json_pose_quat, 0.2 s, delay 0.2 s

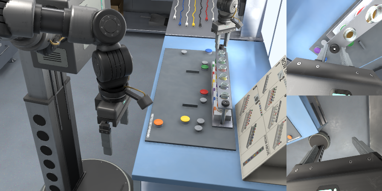R 394 -487 319, 0 0 -100, 0 -100 0, 110. L 580 476 125, 0 0 -100, -74 -67 0, 39. Base. Camera 651 -1112 915, -23 78 -58, 96 28 0
{"right": {"position": [0.394, -0.487, 0.319], "rotation": [0.000, 1.000, 0.000, 0.000], "gripper": 0.110}, "left": {"position": [0.580, 0.476, 0.125], "rotation": [0.001, -0.914, 0.406, 0.000], "gripper": 0.039}, "base": [0.000, 0.000, 0.000]}

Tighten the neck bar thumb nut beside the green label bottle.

{"left": {"position": [0.579, 0.476, 0.125], "rotation": [0.000, -0.999, -0.032, 0.000]}}
